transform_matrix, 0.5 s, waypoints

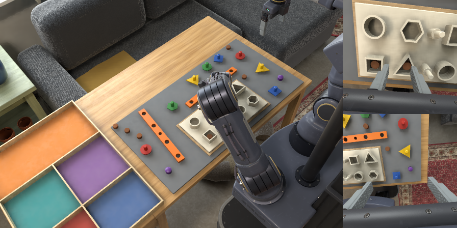R 433 -297 322, 0 0 -100, 0 -100 0, 110. L 372 65 96, 0 0 -100, 1 -100 0, 42. Base. Camera -159 672 1233, 48 -34 -81, -65 -75 -7
right matrix: 1.000 -0.001 0.000 0.433 -0.001 -1.000 -0.001 -0.297 0.000 0.001 -1.000 0.322; gripper: 0.110
left matrix: 1.000 0.010 0.003 0.372 0.010 -1.000 -0.003 0.065 0.003 0.003 -1.000 0.096; gripper: 0.042
base: 0.000 0.000 0.000

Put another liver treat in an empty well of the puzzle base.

right matrix: 1.000 -0.001 -0.001 0.433 -0.001 -1.000 -0.001 -0.296 -0.001 0.001 -1.000 0.322
left matrix: 1.000 0.001 -0.001 0.484 0.001 -1.000 0.004 0.216 -0.001 -0.004 -1.000 0.099
